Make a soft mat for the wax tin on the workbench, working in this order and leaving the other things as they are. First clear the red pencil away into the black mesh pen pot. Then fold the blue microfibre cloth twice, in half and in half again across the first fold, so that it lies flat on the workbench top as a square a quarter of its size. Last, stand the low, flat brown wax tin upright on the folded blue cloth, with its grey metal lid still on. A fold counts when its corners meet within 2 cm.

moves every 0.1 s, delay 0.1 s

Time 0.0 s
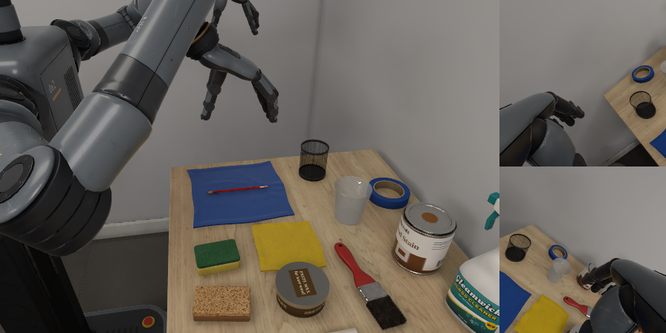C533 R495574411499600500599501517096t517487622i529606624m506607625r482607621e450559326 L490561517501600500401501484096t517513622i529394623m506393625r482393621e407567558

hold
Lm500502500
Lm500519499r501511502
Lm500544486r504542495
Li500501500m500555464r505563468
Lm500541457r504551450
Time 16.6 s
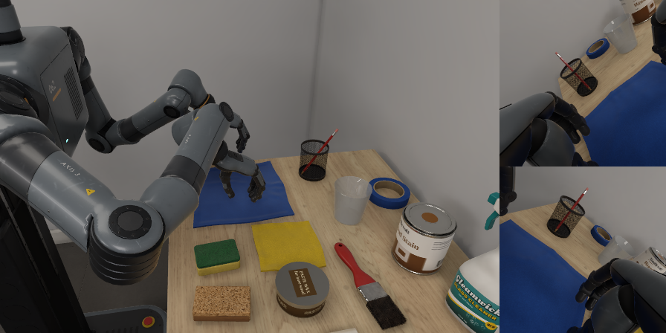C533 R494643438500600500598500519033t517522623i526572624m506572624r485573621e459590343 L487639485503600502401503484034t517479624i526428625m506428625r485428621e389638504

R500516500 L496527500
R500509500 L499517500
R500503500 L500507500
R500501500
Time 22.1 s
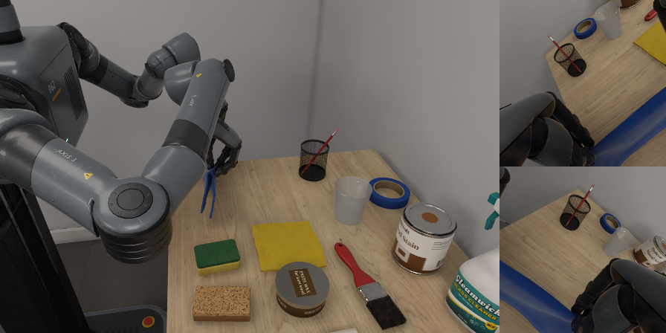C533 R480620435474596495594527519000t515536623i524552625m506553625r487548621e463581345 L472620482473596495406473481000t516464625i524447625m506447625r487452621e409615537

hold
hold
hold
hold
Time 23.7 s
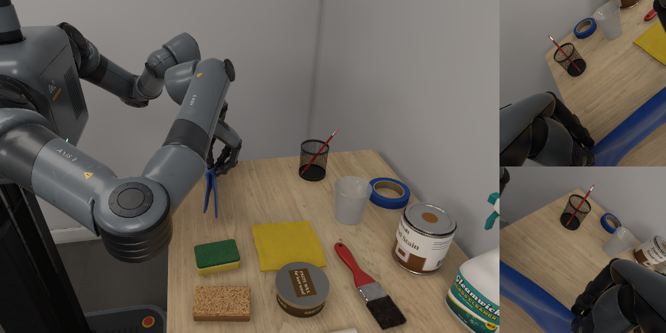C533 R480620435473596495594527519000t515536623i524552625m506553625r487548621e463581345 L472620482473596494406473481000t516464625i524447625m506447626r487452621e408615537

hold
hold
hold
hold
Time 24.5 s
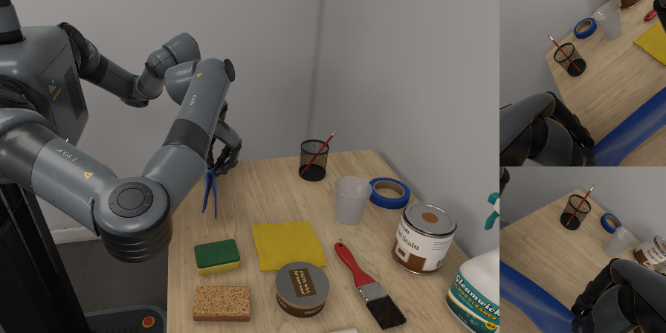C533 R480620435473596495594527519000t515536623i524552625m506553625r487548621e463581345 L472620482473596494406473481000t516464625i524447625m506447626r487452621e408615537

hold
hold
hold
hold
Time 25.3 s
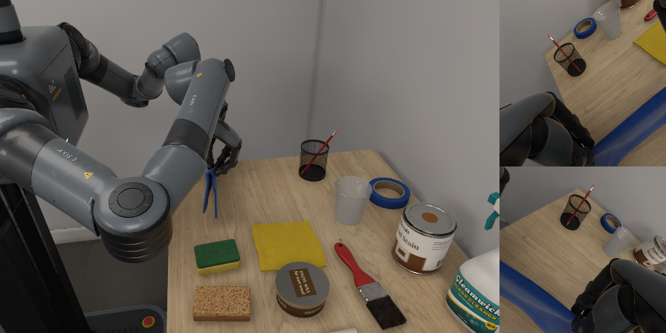C533 R480620435473596495594527519000t515536623i524552625m506553625r487548621e463581345 L472620482473596494406473481000t516464625i524448625m506447626r487452621e408615537

R506508501499500503500 L507508502500500504500e504494504
R514517503498500507500 L514517503499500507500e507487509
R521524504498500508500 L521523504499500508500e509483512
R525526505499500507500 L525526505499500507500e512479511
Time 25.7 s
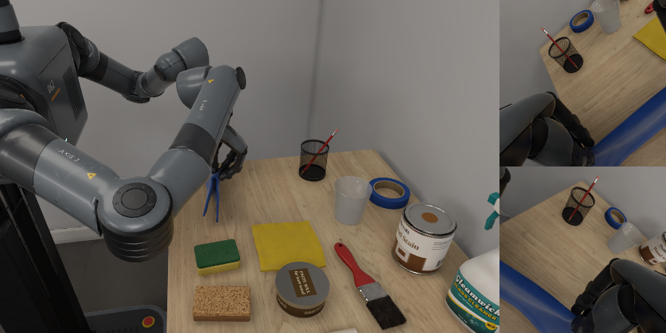C533 R484625436467594493592534518000t515536623i524552625m506553625r487548621e464583346 L476625483467594494408466482000t516464625i524448625m506447625r487452621e410612538

R526526505499500506500 L526526506498500506500e512482508
R526524504499500505500 L526525506498500505500e512491500
R526523505500500504500 L526524506499500504500
R527523505500500503500 L527524505499500503500
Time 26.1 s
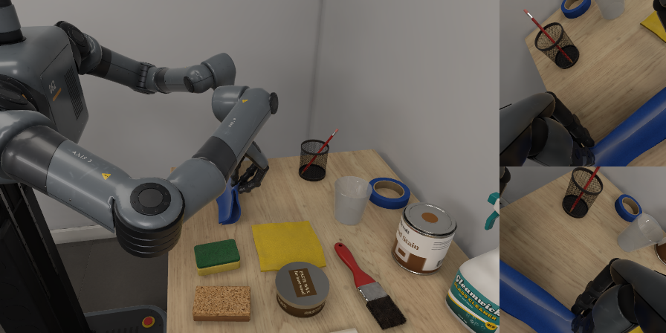C533 R495636438458590491589543517000t515536623i524552625m506553625r487548621e465587352 L487636485458590492411457482000t516464625i524448625m506447625r487452621e416606541

R527523505500500502500 L527524505499500502500
R527523504499500502500 L527523505500500502500
R524519504 L524520505500500501500
R521516504500500500500 L521516505500500500500
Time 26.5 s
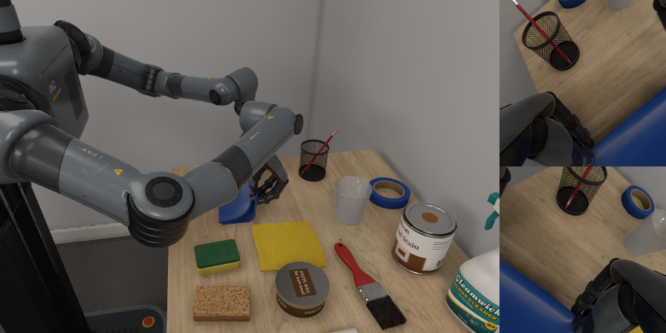C533 R507646441454588490587547517000t515536623i524552625m506553625r487548621e467590359 L499646487454588491413453483000t516464625i524448625m506447625r487452621e422606536

R517513503 L517514504500500500500
R514510503 L514511503
R509505501 L509506501
hold
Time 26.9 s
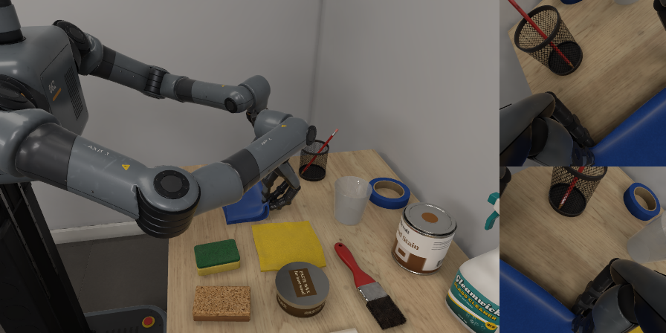C533 R514651442454588491586547517000t515536623i524552625m506553625r487548621e468591365 L506651489453588491414452483000t516464625i524448625m506447625r487452621e426606532

hold
R499500500
L499500501
R500500500
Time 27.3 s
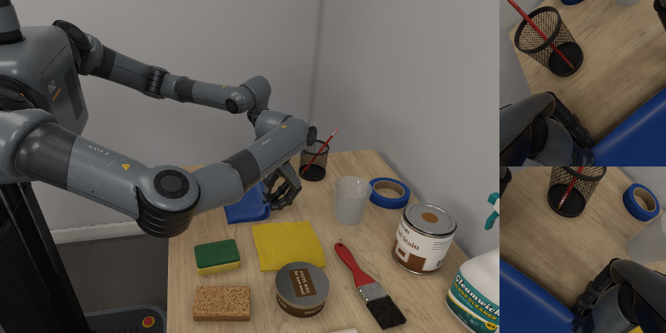C533 R514651442454588491587547517000t515536623i524552625m506553625r487548621e468591366 L506651489454588491413453483000t516464625i524448625m506447625r487452621e427606532

hold
L500500501
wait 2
Lt503479493i499512496m500506497
Rt502508497i500496498m500501499r500506501 Lt502487495i500504498m500500498r499494501
Rt502495500i501512501m500511500r499517502 Lt501503498i501491500m500489499r499487501
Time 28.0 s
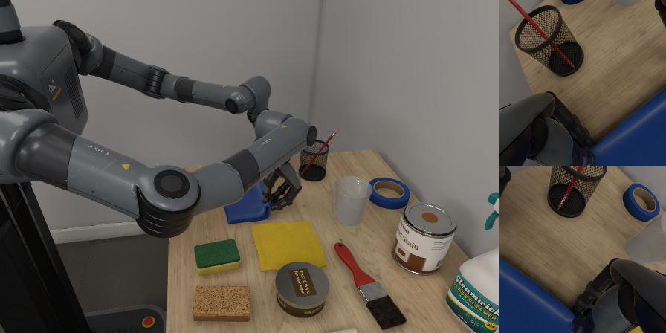C533 R514651442454588491587547517000t515536623i524552625m506553625r487548621e468591366 L506652489454588491413453483000t516464625i524448625m506447625r487452621e427606532

Rt501486501i502518500m500518501r498521502 Lt501513499i502484499m500484499r498476502
Rt501484501i502517500m500516500r499514500 Lt501516500i502483500r498483500
Ri501511499r499507498 Li501486499m500490500r499492499
Rt500496500r500505499 Lt500505500i501494500r500496498
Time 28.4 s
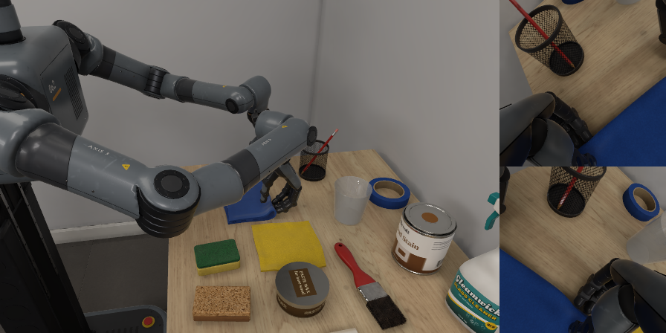C533 R514651442454588491587547517026t517526624i525568626m506569625r486567622e468591365 L506652489454588491413453483023t517474624i525434625m506433624r486432623e427606532

Ri500501499
hold
Rr500501500
hold
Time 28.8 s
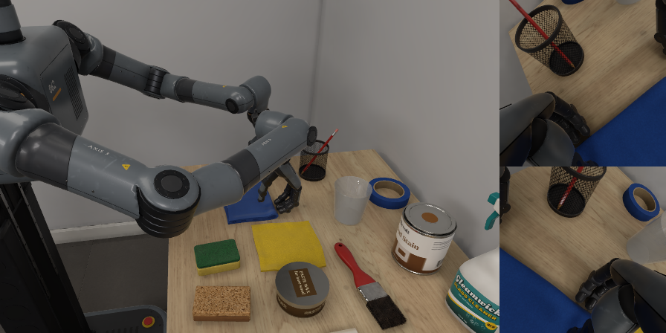C533 R514651442454588491587547517034t517521624i526572624m506572625r485572621e468591365 L506652489454588491413453483034t517479624i526428625m506428624r485428621e427606532

hold
R500498500 L500499500
R502491500e500500500 L502491500
R504484499 L503482499500502499500
R504480495501500498500 L501480493498508497500
R504476489501501495500 L498483487497514496500
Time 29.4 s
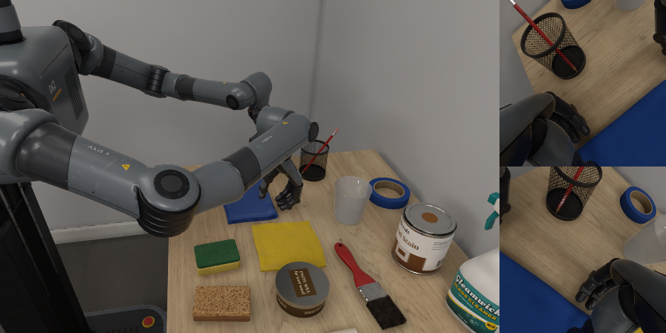C533 R515648442454588491587547517034t517521624i526572624m506572625r485572621e469590366 L507648489454589492413454484034t517479624i526428625m506428624r485428621e428605532

R502472479501501491500 L494487480496520494500
R501469470502500488500 L491491475495526492500
R501472462503500486500 L489493473494528492500
R503477457503501485500 L489493473494528492500
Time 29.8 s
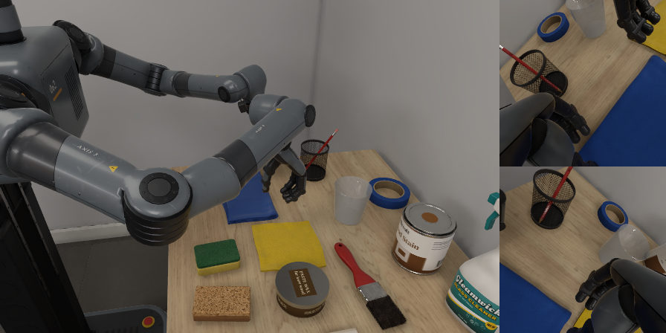C533 R517636434466594493592535517034t517521624i526572624m506572625r485572621e467585354 L505642482461592499409462513034t517479624i526428625m506428624r485428621e426604534

R505487453502501487500e473492454 L489493474494527492500
R507497451502500489500 L489495475494527492500
R508503451502500490500 L490498479494527492500
R508504450502501490500 L491502484494528492500
